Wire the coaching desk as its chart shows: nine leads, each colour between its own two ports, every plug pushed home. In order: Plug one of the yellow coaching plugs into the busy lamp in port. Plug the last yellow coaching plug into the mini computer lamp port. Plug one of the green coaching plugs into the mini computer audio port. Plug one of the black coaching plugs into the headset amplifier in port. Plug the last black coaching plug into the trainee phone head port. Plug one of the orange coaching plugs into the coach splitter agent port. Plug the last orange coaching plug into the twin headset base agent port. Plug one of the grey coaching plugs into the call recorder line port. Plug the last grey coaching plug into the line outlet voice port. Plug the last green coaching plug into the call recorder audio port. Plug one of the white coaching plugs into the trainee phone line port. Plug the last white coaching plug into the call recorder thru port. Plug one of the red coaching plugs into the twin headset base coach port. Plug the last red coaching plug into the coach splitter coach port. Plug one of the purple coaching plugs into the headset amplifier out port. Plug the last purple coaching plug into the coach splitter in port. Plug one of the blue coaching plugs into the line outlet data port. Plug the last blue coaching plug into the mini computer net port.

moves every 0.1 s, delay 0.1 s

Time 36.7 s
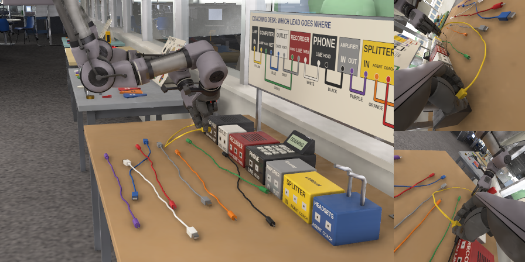C515 R506595620513599505468500595010t515535624i522560625m505559626r488543556l472540551e432548584 L500612703532594508477500597027t515474624i522432625m505433625r489460562l473462557e412544692

hold
Lt500499500r500500501
hold
L500499500t500501500i500499500m500498500
L497496499t500502500i500498500
R500500499500502500500 L493491498
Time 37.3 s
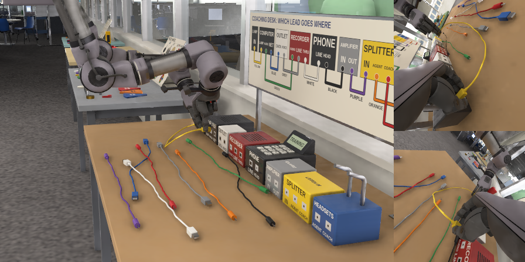C515 R506595621513599505468500595010t515535624i522560625m505559626r488543556l472540551e432548584 L500612703532594508477500597025t515473624i522433625m505433626r489460566l473463559e412544692

R499500498500505500500 L487486497
R498500496500508500500 L483482497
R499500495500512500500 L479481497
R499500494499515499500 L479482498
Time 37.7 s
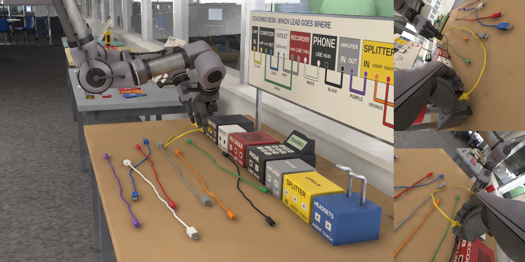C515 R506595620514599504474500597010t515535624i522560625m505559626r488543556l472540551e430549583 L496606702532594508477500597029t515475624i522431625m505431626r489460566l473463559e406547690

R498500495500514499500 L482486498500500500500
R498500496500511500500 L487490499
R500500497500506500500 L493494499
R501500499500503499500 L497497500
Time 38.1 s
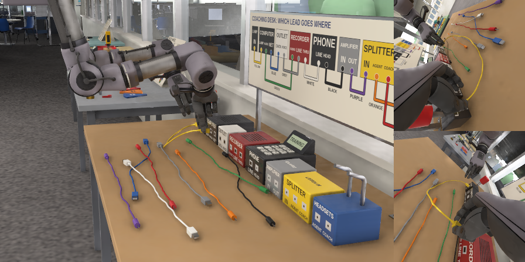C515 R505595617514599501493500600010t515535624i522560625m505559626r488543556l472540551e425551582 L488600701533594508476500597029t515475624i522431625m505431626r489460566l473463559e397550689

hold
L499500500
R500500500500500500500
hold
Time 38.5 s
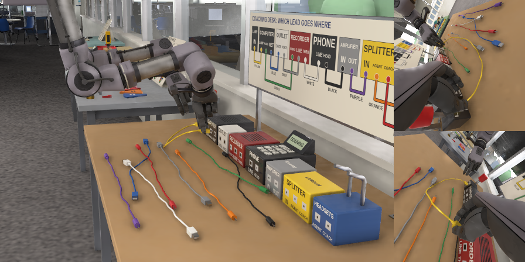C515 R505595617515599500496500600010t515535624i522560625m505559626r488543556l472540551e424551582 L487599701532594508476500597029t515475624i522431625m505431626r489460566l473463559e396550689

B500501501
B501508510
B502521526
B503535544
B503547557
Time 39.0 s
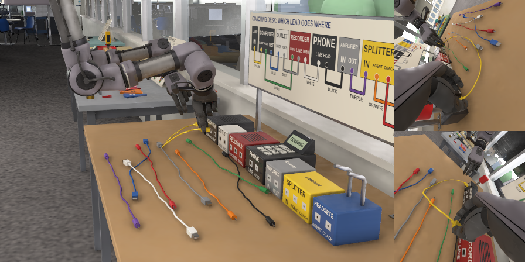C515 R505595623515599501493500600010t515535624i522560625m505559626r488543556l472540551e424551587 L484600707532594509473500596029t515475624i522431625m505431626r489460566l473463559e393550693

B503552563
B503552563
B503547558
L500500500 B502536546
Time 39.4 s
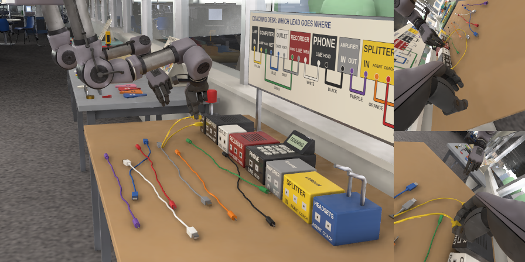C515 R497595668515599503475500597010t515535624i522560625m505559626r488543556l472540551e425551616 L461599745530594515456500590029t515475624i522431625m505431626r489460566l473463559e375550715

B501523529
B501509511
hold
hold
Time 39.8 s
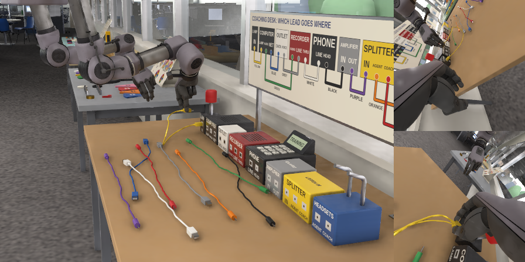C515 R489595690514599505466500594010t515535624i522560625m505559626r488543556l472540551e423551631 L446599764528594517448500585029t515475624i522431625m505431626r489460566l473463559e363550725

Rt505532485m500482490
hold
hold
hold
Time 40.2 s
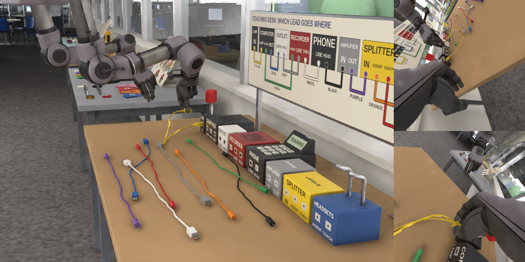C515 R490595689514599505466500594010t516534624i522560625m505558625r488543556l472540551e423551630 L447599763528594517448500585029t515475624i522431625m505431626r489460566l473463559e364550724

hold
hold
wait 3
R501503499
R502508498
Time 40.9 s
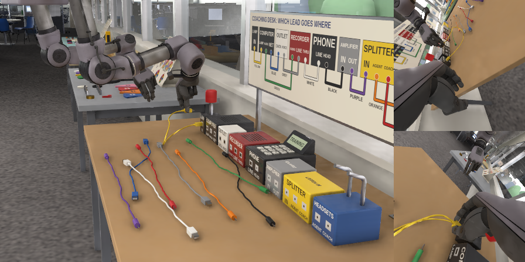C515 R490595689514599505466500594010t516534624i522560625m505558625r488543556l472540551e423551630 L447599763528594517448500585029t515475624i522431625m505431626r489460566l473463559e364550724

R503516495500499500500
R505522494
R509526493500499500500
R513527493
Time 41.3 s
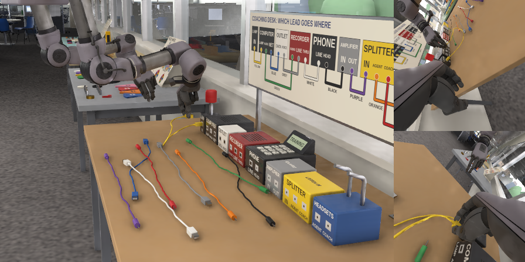C515 R492601687514599505465500594010t516534624i522560625m505558625r488543556l472540551e425551628 L447599763528594517448500585029t515475624i522431625m505431626r489460566l473463559e364550724

R515521496500499500500
R516513499
R514506502500500500500
R510503503
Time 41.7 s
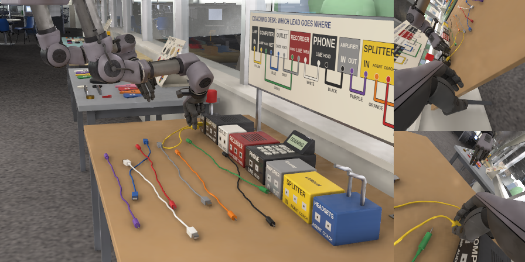C515 R498610685514599505464500593010t516534624i522560625m505558625r488543556l472540551e432549628 L447599763528594518448500585029t515475624i522431625m505431626r489460566l473463559e364550724

R507501503
R505500502
R504500501
R504500501
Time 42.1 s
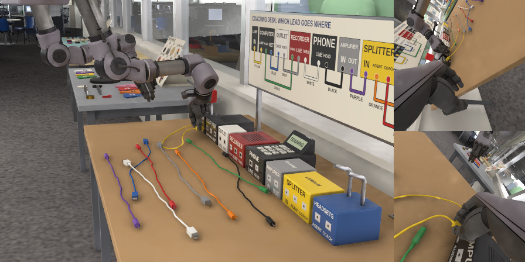C515 R501611686513599505464500593010t516534624i522560625m505558625r488543556l472540551e436548629 L447599763528594517448500585029t515475624i522431625m505431626r489460566l473463559e364550724

R504500501t503532485
R505499501500499500500
R505499501500497500500
R506499501500497500500
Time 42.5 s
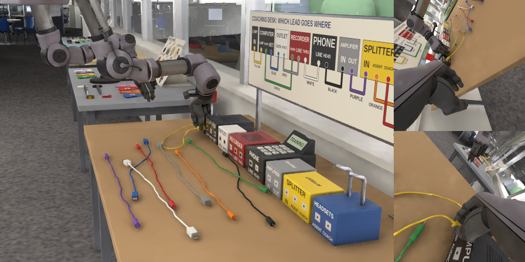C515 R503611687513599505464500593009t516534624i522560625m505558625r488543556l472540551e437547630 L447599763528594517448500585029t515475624i522431625m505431626r489460566l473463559e364550724

R506499501
hold
hold
R506499502500499499500
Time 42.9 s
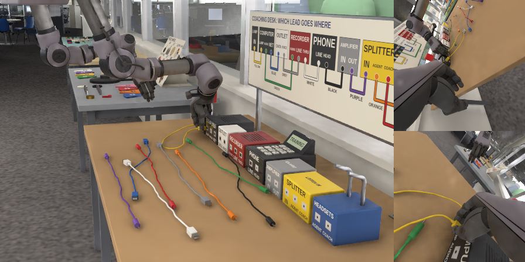C515 R503611687512599505461500592009t516534624i522560625m505558625r488543556l472540551e439547630 L447599763528594517448500585029t515475624i522431625m505431626r489460566l473463559e364550724

R508499502500498499500
hold
hold
hold
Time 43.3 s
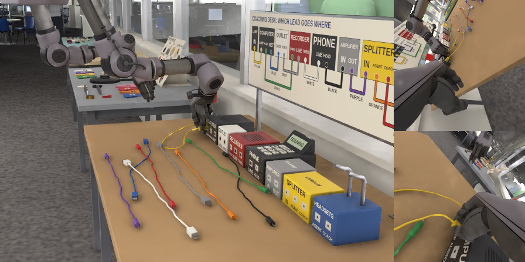C515 R504611687512599505459500591009t517534624i522560625m505558625r488543556l472540551e440546631 L447599763528594517448500585029t515475624i522431625m505431626r489460566l473463559e364550724

R508498502501498499500t501531485m500484491
R510498502501497499500
R511497503500498499500
R511497503500498499500
R509498503
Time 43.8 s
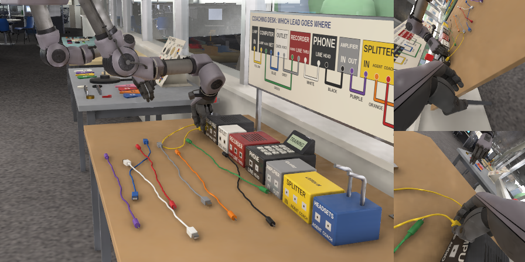C515 R505611687512599506456500590009t517535624i522560625m505558625r488543556l472540551e442545632 L446600763528594517448500585029t515475624i522431625m505431626r489460566l473463559e364550724

R507498502
R504499502500504498500
R500500501500507499500t499524490i499486495m500488494
R500500501500506499500t500508498i500495499m500496499
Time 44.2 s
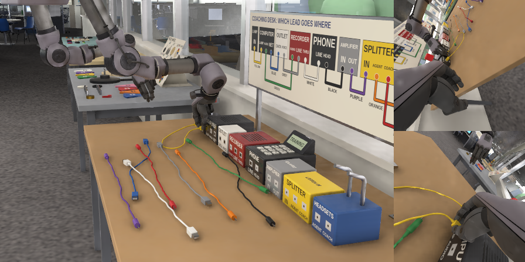C515 R505611687512599506457500590009t517535624i522560625m505558625r488543556l472540551e442545632 L447599763528594517448500585029t515475624i522431625m505431626r489460566l473463559e364550724

Rt501500500i500501500m500501500
Rt501500500
R501500500t501500500i500501500
Ri500501500m500500499
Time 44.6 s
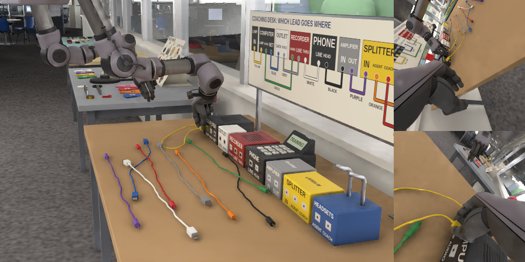C515 R505611687513599505462500592014t518532625i522562626m505560625r488543556l472540551e440546631 L447599763528594517448500585029t515475624i522431625m505431626r489460566l473463559e364550724

Rt500498500i500503500m500502500
Rt499494499i501506499m500507499r500499503l500499502
Rt498493499m500507500r500499505l501498505
Rt498496500i500502500m500505500r500499506l501498506
Rm500501501r500498507l500499505
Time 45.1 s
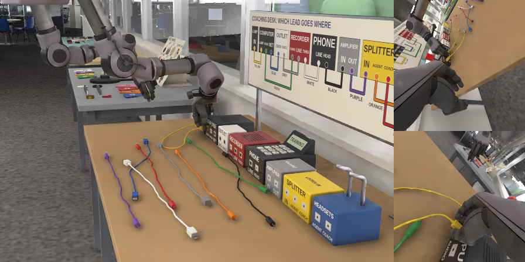C515 R505611687513599505462500592025t516527624i522568625m505567625r488542559l473538554e440546631 L447599763528594517448500585029t515475624i522431625m505431626r489460566l473463559e364550724

Rr500500505l500500504
Rr500499505
Rr500500505
hold
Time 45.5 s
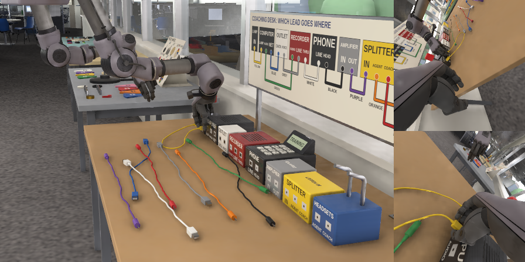C515 R505611687513599505462500592025t515526624i522567625m505567625r489540566l473538559e440546631 L447599763528594517448500585029t515475624i522431625m505431626r489460566l473463559e364550724

R499500500t500499500i500502500m500502500r500500503
R497498500t500498500
R495494499
R491488497r500500498
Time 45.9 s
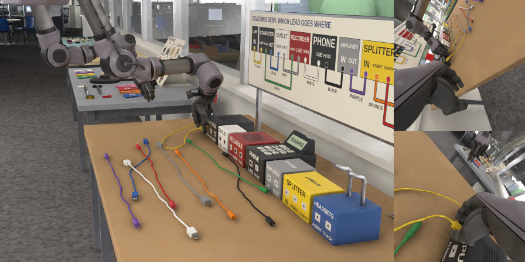C515 R504610687513599505462500592028t515525624i522568625m505568625r489540569l473538559e440547631 L447599763528594517448500585029t515475624i522431625m505431626r489460566l473463559e364550724

R486483494r500500497
R481480492
R480480490
R483484491
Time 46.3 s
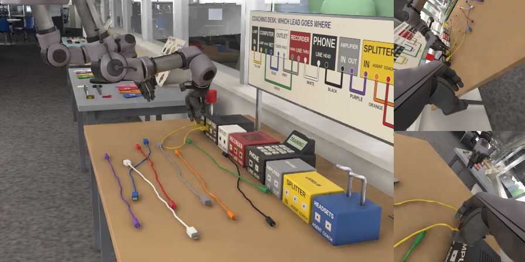C515 R498603685514599505462500592029t515525624i522569625m505569626r489540567l473538559e433549627 L447599763528594517448500585029t515475624i522431625m505431626r489460566l473463559e364550724

R488489493
R492493496
R495496497
hold
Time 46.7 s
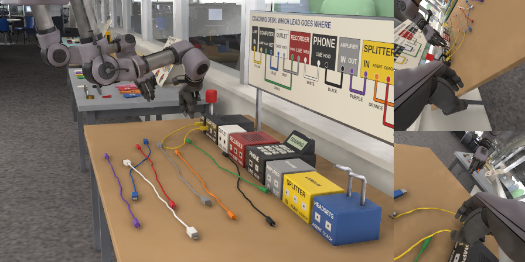C515 R493598682514599505462500592029t515525624i522569625m505569626r489540567l473538559e427551623 L447599763528594517448500585029t515475624i522431625m505431626r489460566l473463559e364550724

hold
hold
B499496496
B497487486
B495473471
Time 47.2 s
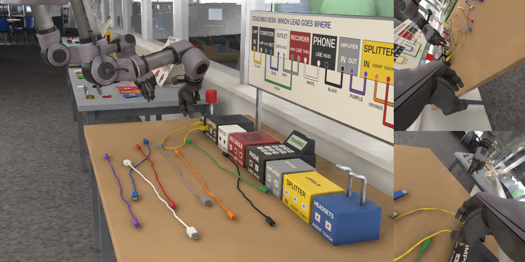C515 R493598681513599505462500593029t515525624i522569625m505569626r489540567l473538559e427551622 L447599763528594517448500586029t515475624i522431625m505431626r489460566l473463559e364550724

B492460457
B489450446
B486443438
B485440434
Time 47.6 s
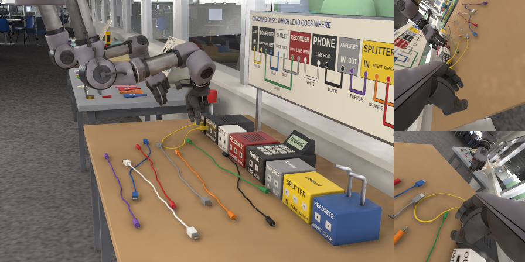C515 R501598652514599504473500596029t515525624i522569625m505569626r489540567l473538559e428551602 L465599738530594514459500591029t515475624i522431625m505431626r489460566l473463559e378550709

B485441435
B486445439
B488452447
B491463458
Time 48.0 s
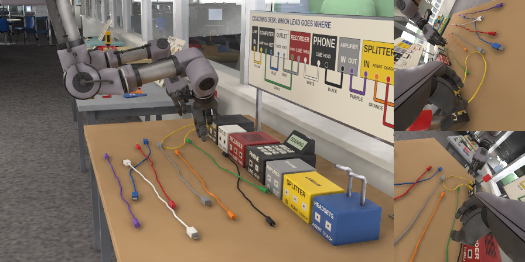C515 R505598602514599501492500600029t515525624i522569625m505569626r489540567l473538559e424551567 L487599694532594508477500597029t515475624i522431625m505431626r489460566l473463559e396550682

B495476473
B498490488
hold
hold
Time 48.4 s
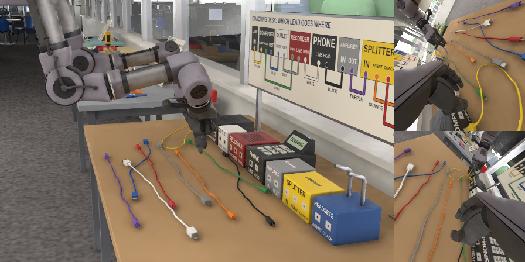C515 R504598579514599500501500600029t515525624i522569625m505569626r489540567l473538559e420551551 L493599671533594505486500599029t515475624i522431625m505431626r489460566l473463559e402550669

hold
hold
hold
hold
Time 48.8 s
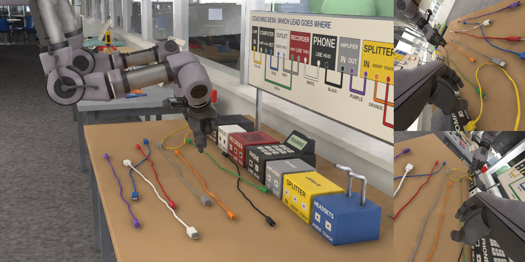C515 R504598580514599500501500600029t515525624i522569625m505569626r489540567l473538559e420551552 L493599673533594505486500599029t515475624i522431625m505431626r489460566l473463559e402550670

L499501500500498501500t500498500i500502500m500502500
L498502500500496502500t500495500i500505500m500506500
L497503499499493503500t500495500
L495504499499490504500t500495500i499505500m500506500
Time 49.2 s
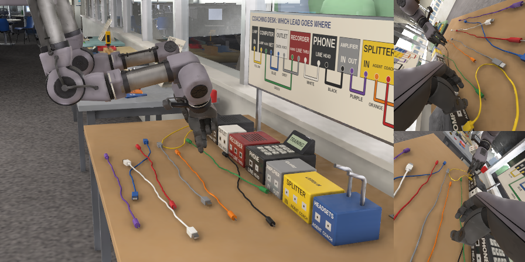C515 R504598580514599500501500600029t515525624i522569625m505569626r489540567l473538559e420551552 L493600673531595506482500598023t515472624i522434625m505435626r489460566l473463559e401550669

L493507499498487506500t500496500i499505500m500506500
L491508499498485506500t500496500i499505500m500506500
L490508501498483506500t500496500i499506500m500506499
L490507501498482506500t500496500i499506500m500506499
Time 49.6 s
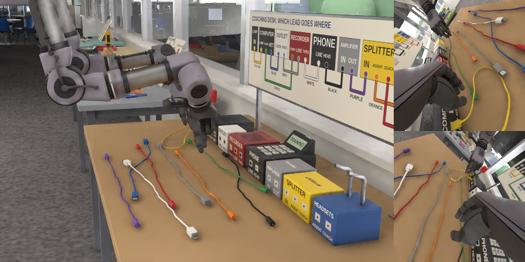C515 R504598580514599500501500600029t515525624i522569625m505569626r489540567l473538559e420551552 L489603673521597509462500592011t515467624i522440626m505442626r489460566l473463559e398551667

L490506501498483506500t500496500i499506500m500506500
L489505501497483506500t500496500i499506500m500505500
L489503501497482506500t500495500i500505500
L489501502497482506500t500495500
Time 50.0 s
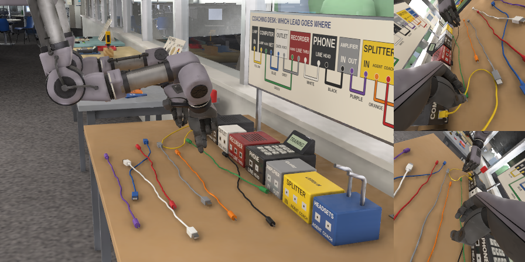C515 R504598580514599500501500600029t515525624i522569625m505569626r489540567l473538559e420551552 L484605673510599509439499579000t515463624i521447626m505449625r489460566l473463559e392552664

L489500502497483506500t500495500i500502499
L488501503497483505500t500497499i500503499m500502500
L489503502497482504500t501493497i500505498m500503498r500499499l500500499
L490506501497483504500t500496499i500503499m500502499r500500497l500500498
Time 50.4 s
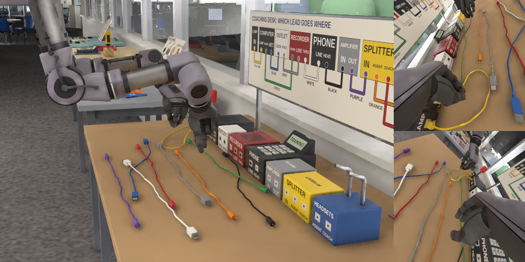C515 R504598580514599500501500600029t515525624i522569625m505569626r489540567l473538559e420551552 L479606674500600505421497561000t515459625i521448626m505450625r489460566l473463559e387553662

L492512499498486502500t500496499i500503499r500500497
L495517498499489500500r500500497l500500498
L498519498499494500500r500499498l500499498
L500519498500497500500t501497499
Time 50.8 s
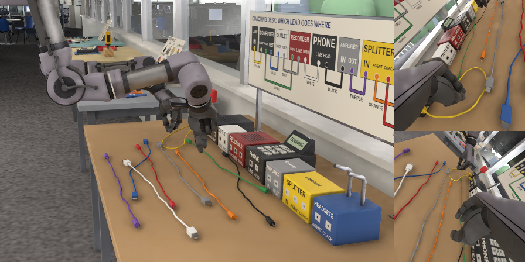C515 R504598580514599500501500600029t515525624i522569625m505569626r489540567l473538559e420551552 L476611673497600502411496545000t515459624i521449626m505450625r489460562l473463557e382553659

L501517500
L499516501
L495510505500501500500
L492505510
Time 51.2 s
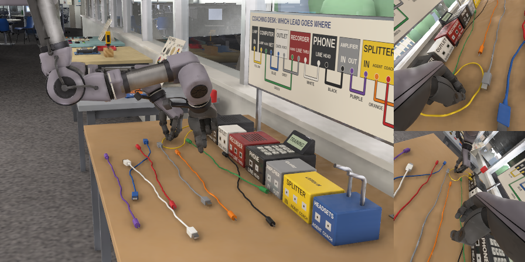C515 R504598580514599500501500600029t515525624i522569625m505569626r489540567l473538559e420551552 L476619673496600502410496543000t515459624i521449626m505450625r489459561l473462556e383553659

L488502515t500496499l500500499
L486500518r500500499
L484501520499500500500t501494498i499506498m500504499
L484502520t501489496i499509497m500506498
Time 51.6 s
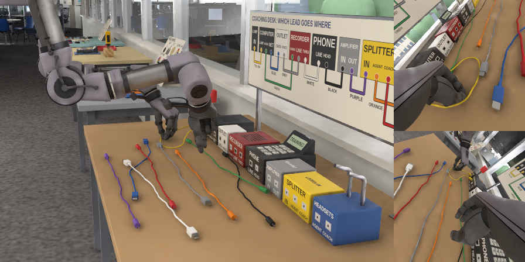C515 R504598580514599500501500600029t515525624i522569625m505569626r489540567l473538559e420551552 L471619680497600502410496544000t515459624i521449626m505450625r489459561l473462555e379553664

L484503520t502486494i499510496m500507496r500499498l500499498
L484504519i499510496r500499497
L483505520500500500500m500506497l500499498
L482506521r500499498l500499498
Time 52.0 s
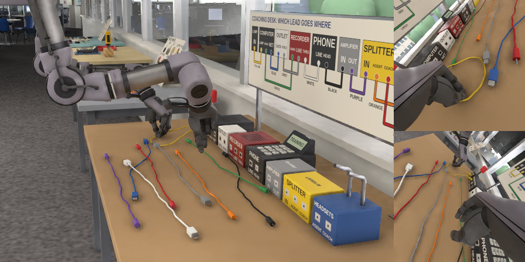C515 R504598580514599500501500600029t515525624i522569625m505569626r489540567l473538559e420551552 L465619688497600500410497544000t515458624i521450625m505453624r488458558l472461553e372551673

L480506521500500501500r500499498
L480507521
L480506521
L480505520501500501500
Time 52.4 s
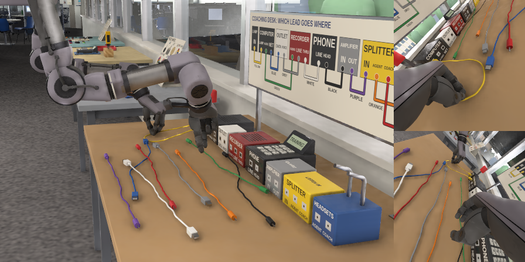C515 R504598580514599500501500600029t515525624i522569625m505569626r489540567l473538559e420551552 L459619696498600499410498544000t515458624i521450626m505453625r488457556l472460551e366549683

L482499517502500501500
L486492512
L493482506t501494498i500503499m500499499r500501502l500501501
L499475502t501507500i501491500m500488501r500501505l501502505
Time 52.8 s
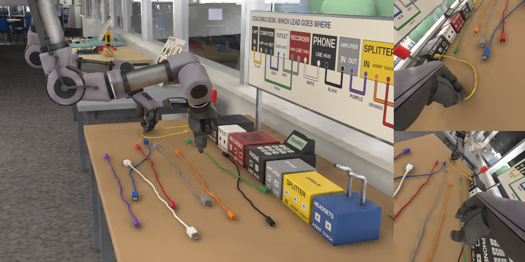C515 R503598580514599500501500600029t515525624i522569625m505569626r489540567l473538559e420551552 L452617703497600501410497543000t515458624i521450626m505452625r488457556l472460551e360545690

L501473500t500516501i501484500m500484501r500503507
L500476500t500517501i502483500m500481502r500502507l500501505
L500483500m500488500r500501505l500500504
L500491500t500505500r500500503
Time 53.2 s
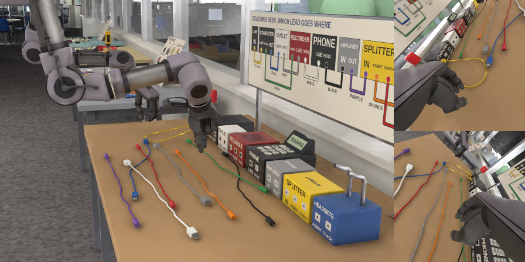C515 R504598580514599500501500600029t515525624i522569625m505569626r489540567l473538559e420551552 L452606703497600501410497543026t515474625i522433626m505433626r489460564l473462557e356541696

L501496500l500500502
Lr500500501
hold
L500500500
hold
R501500499 L501499500500499500500
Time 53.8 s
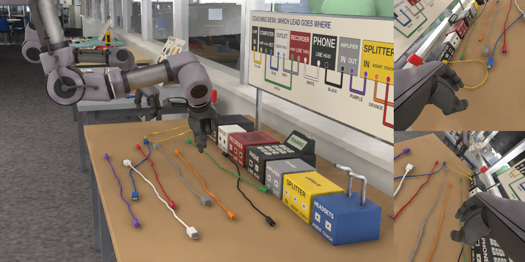C515 R504598580514599500501500600029t515525624i522569625m505569626r489540567l473538559e420551552 L452605703497600501410497544029t515475624i522431626m505431625r489460566l473462559e356541697

R502499497500500499500 L504498499501496501500
R504498495499501498500 L508497498501492502500
R505497492499502497500 L510497498501489502500
R507496491499502497500 L512497498501486502500
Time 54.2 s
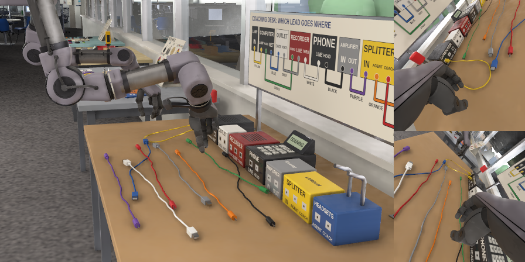C515 R505598578516599499502501600029t515525624i522569625m505569626r489540567l473538559e420551551 L455604702495600502407495536029t515475624i522431626m505431625r489460566l473462559e357543694

R507495490498501497500 L515496497501483502500
R509495489498501496500 L516497497501481502500
R509495489498502496500 L516498498501481501500
R507496489499502496500 L515499498501482501500
